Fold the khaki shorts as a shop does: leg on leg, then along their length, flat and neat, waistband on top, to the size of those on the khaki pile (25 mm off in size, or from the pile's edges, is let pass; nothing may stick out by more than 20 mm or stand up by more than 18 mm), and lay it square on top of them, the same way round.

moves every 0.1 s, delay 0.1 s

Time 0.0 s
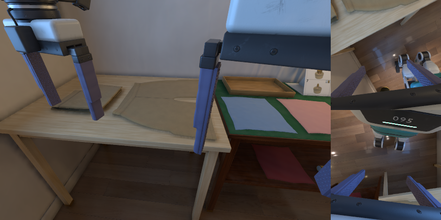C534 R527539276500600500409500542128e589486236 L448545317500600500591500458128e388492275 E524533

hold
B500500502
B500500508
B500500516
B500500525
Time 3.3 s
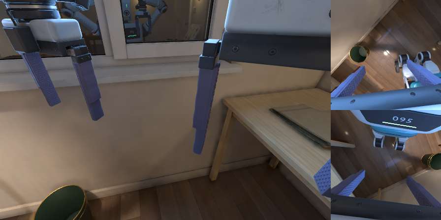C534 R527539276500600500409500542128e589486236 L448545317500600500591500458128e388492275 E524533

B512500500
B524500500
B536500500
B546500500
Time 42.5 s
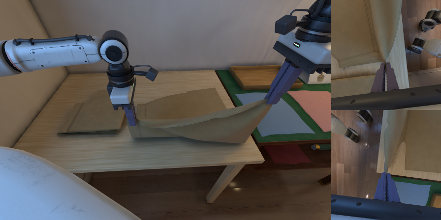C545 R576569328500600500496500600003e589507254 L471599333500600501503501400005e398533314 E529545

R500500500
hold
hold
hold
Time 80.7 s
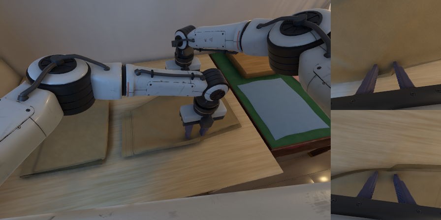C555 R516628365499600500598501519048e557533308 L527628311500600500598500520047e456543294 E494554

R500502500 L500502500
R500503500
hold
L500502500
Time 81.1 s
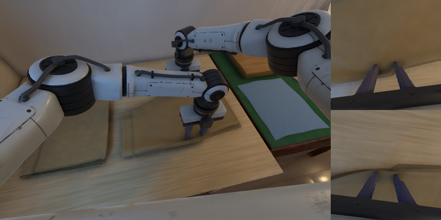C555 R516628365499600500598501519048e557533308 L527628311500600500598500520047e456543294 E494554

hold
R500503500
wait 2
R500502499500500500496 L500501500500500500497
R500503499 L500502500
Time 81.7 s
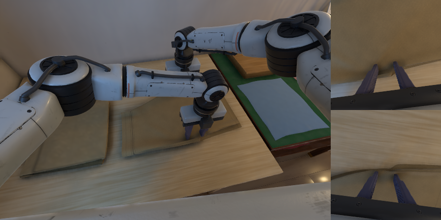C555 R516628365500600500598500519048e557534308 L527628311500600500598500520047e456544294 E494554

L500503500
L500503500
R500504500 L500503500500500500497
hold
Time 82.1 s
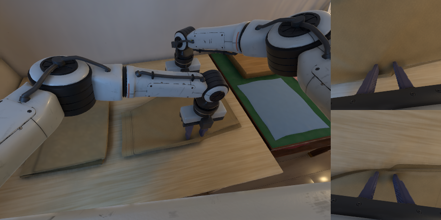C555 R516628365500600500598500519044e557533308 L527628311500600500598500520045e456544294 E494554

R500504499500500500496 L500503500500500500497
hold
R501504500500500500496 L500503500499501500497
hold
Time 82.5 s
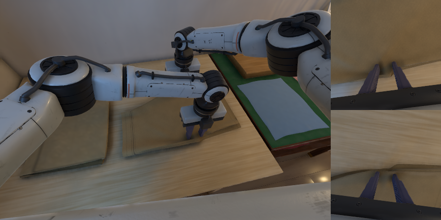C555 R516628365500600501598500519041e557533308 L527629311500600501598500521039e456544294 E494554

R501504500499500500497 L499503500500500500497
hold
R500504499500500500497 L500503500500500500497
hold
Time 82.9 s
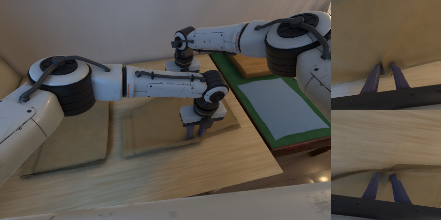C555 R516628365500600500598500519034e557534308 L527628311500600501598500520034e456544294 E494554

R501504499500500500496 L500504500499500500496
hold
R501504500499500500496 L500503500500500500496
hold
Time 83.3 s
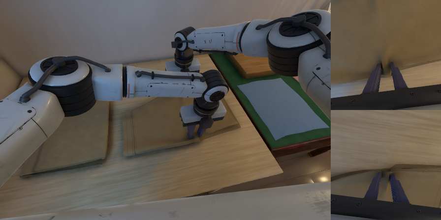C555 R516628365500600501598500519029e557533308 L527629311500600500598500520029e456544294 E494554

R500504499499500500497 L499503500499500500497
hold
R500504499500500500497 L500503500500500500497
hold
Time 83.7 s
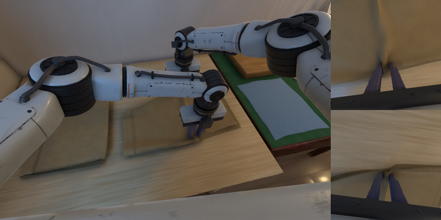C555 R516628365500600500598500519023e557534308 L527628311500600500598500520023e456544294 E494554

R501505500500500500496 L500503500500500500496
hold
L499503500499499500497
hold
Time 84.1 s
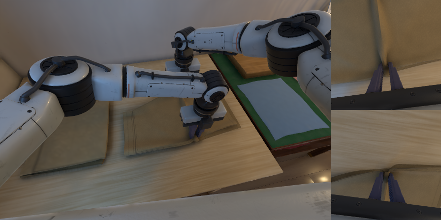C555 R516628365500600501598500519017e557533308 L527628311500600501598500520017e456544294 E494554

R500504499499500500494 L500504500500500500496
hold
R500505499500500500496 L500503500499500500495
hold
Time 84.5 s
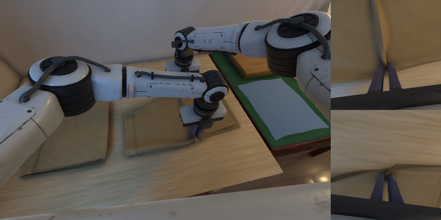C555 R516628365500600500598500519012e557534308 L527629311500600501598500520013e456544294 E494554

R501505499499500500494 L499504500500500500495
R501505500499500500494 L499504500500500500495
R500505500500500500495
R500505499500500500495
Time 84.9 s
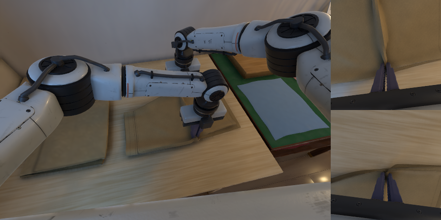C555 R516628365500600500598500519009e557534308 L528628311501600501598499520005e456544294 E494554

R501505499499500500495 L499505500
L499504500
hold
hold
